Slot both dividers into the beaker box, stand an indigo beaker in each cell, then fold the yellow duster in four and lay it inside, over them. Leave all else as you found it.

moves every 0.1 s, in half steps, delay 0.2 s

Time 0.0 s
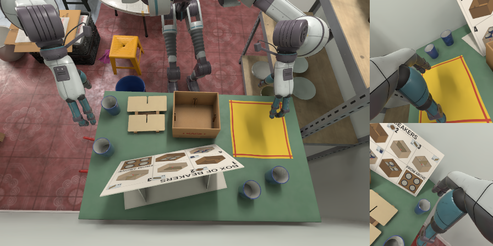C567 R423648330500600499523499403119t521486652i530630654m506630655e351624445 L590667349500600499477501597119t522514652i530370654m506370654e664669438

hold
B498499494
B492497480
B484495462
B477493447
B474493439
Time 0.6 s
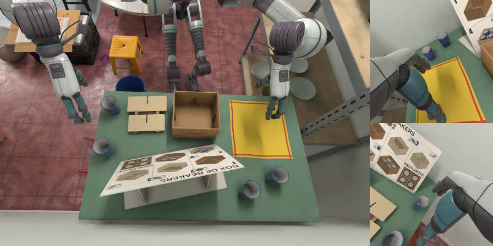C567 R416648334500600500520500402119t521486652i530630654m506630655e349623449 L584668347499600500481500598119t522514652i530370654m506370654e662669435

B475493441
B479494451
B487496468
B495498486
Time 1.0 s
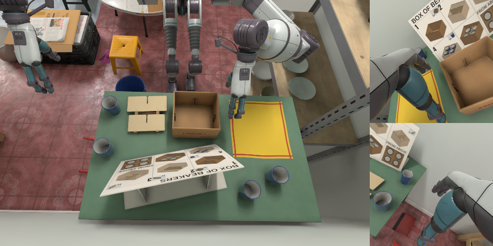C567 R381648363501600499503499400119t521486652i530630654m506630655e335624485 L548667348500600499497501600119t522514652i530370654m506370654e642669421

hold
hold
hold
hold
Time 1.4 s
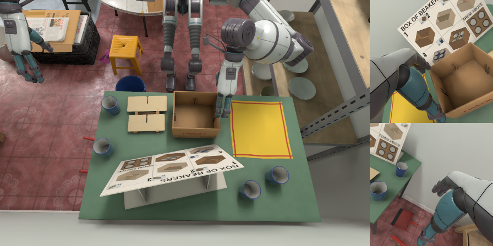C567 R374648370500600499499499400119t521486652i530630654m506630655e331624499 L541667348500600499501501600119t522514652i530370654m506370654e634669416

hold
hold
hold
hold
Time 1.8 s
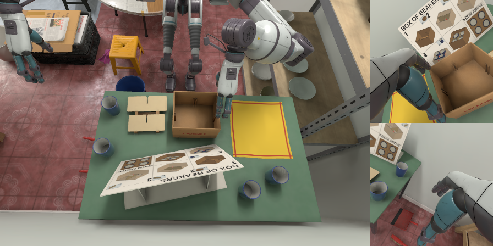C567 R374648370500600499499499400119t521486652i530630654m506630655e332623499 L541667348500600499501501600119t522514652i530370654m506370654e634669416

hold
hold
R500502500 L500502500
hold
Re498494502 Le501494506
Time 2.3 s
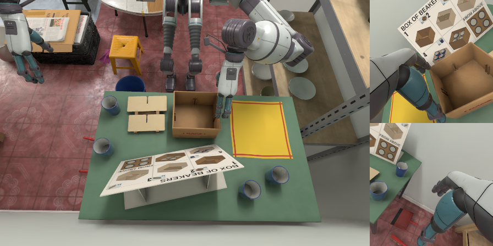C567 R374648370500600499499499400119t521486652i530630654m506630655e332624499 L541667348500600499501501600119t522514652i530370654m506370654e634669416

R500500500e498488502 L500500500e504488509
Re499484504 Le504484513
R500504500e498486502 Le504486513
Re499484504 L500502500e505482515
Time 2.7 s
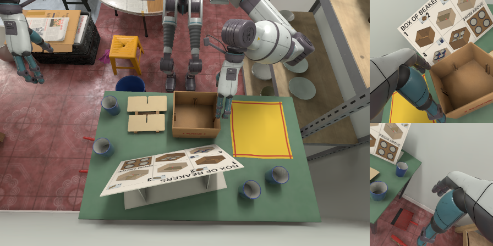C567 R374648370500600499499499400119t521486652i530630654m506630655e331622499 L541667348500600499501501600119t522514652i530370654m506370654e634667417

Re497484505 Le505480517
Re497480505 Le506478519
R500502502e497478505 Le506476519
Re497478505 Le506476519
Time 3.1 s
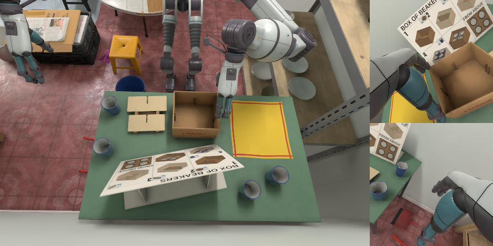C567 R374648369500600499499499400119t521486652i530630654m506630655e331619500 L541668348500600500501500600119t522514652i530370654m506370654e635664420

Re499478504 Le506476519
Re499476504 Le505476517
Re499478504 Le505478515
Re499480504 Le503478516
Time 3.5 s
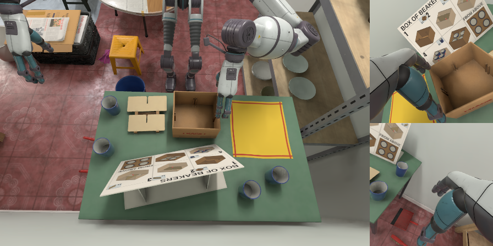C567 R374648370500600499499499400119t521486652i530630654m506630655e331614501 L541668348500600500501500600119t522514652i530370654m506370654e636659424

Re499476504 Le503474516
Re499470504 L500500502e503474518
R500500502e499466504 Le503472518
R500498500e501468504 Le502474514
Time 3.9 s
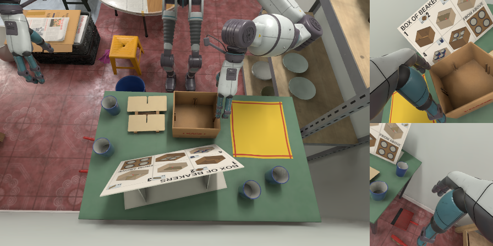C567 R374648370500600499499499400119t521486652i530630654m506630655e330609502 L541668348500600500501500600119t522514652i530370654m506370654e637653427

Re500474502 Le502480510
R500500500e500480502 L498500500e501486508
Re500484502 L500496500e501486506
Le501490504
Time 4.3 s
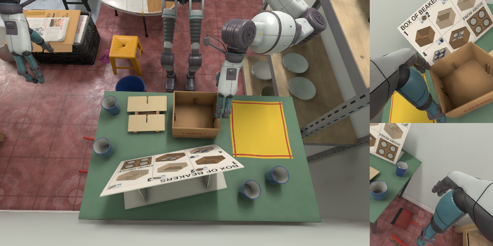C567 R374648370500600499499499400119t521486652i530630654m506630655e330602503 L541668348500600500501500600119t522514652i530370654m506370654e638648430

hold
hold
hold
E504499
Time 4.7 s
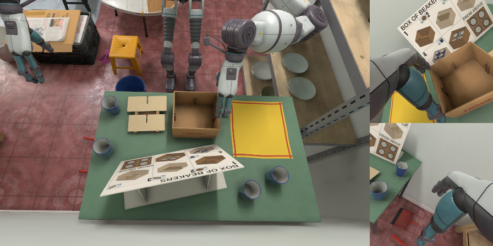C567 R374648370500600499499499400119t521486652i530630654m506630655e330599503 L541668348500600500501500600119t522514652i530370654m506370654e638647431

E524495
E552488
E578482
E585480
E569484
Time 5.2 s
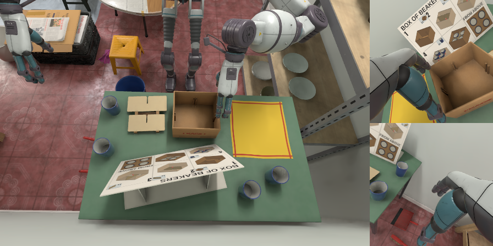C567 R374648370500600499499499400119t521486652i530630654m506630655e330600503 L541668348500600499501501600119t522514652i530370654m506370654e638647431

hold
hold
hold
hold
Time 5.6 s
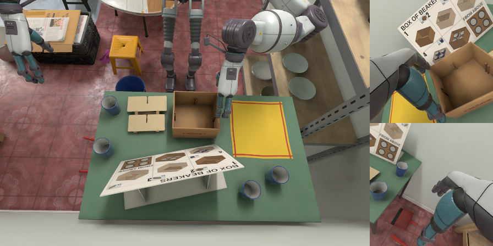C567 R374648370500600499499499400119t521486652i530630654m506630655e330600503 L541667348500600499501501600119t522514652i530370654m506370654e638647431

hold
hold
hold
R526512514500498500500t500503501i500497501m500497500 Lt500497501i500503501m500503500
R551526530t500506501i500493501m500493500e498602500 Lt500494501i500507501m500507500
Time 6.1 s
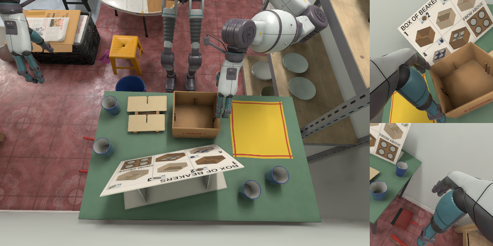C567 R374648370500600499499499400119t521486652i530630654m506630655e330600503 L541667348500600499501501600119t522514652i530370654m506370654e638647431

R565534531500498500500t500510501i500490501m500490500 Lt500490501i500510501m500510500
R560534518t500511501i500490500m500489500e501442496 Lt500489500i500510500m500511500
R562532508502498500500t500501500i500499500m500499500e506372483 Lt500489500i500509500m500511500
R567534505502496500500t500509501i500495501m500497500 Lt499490500i500510500m500511500
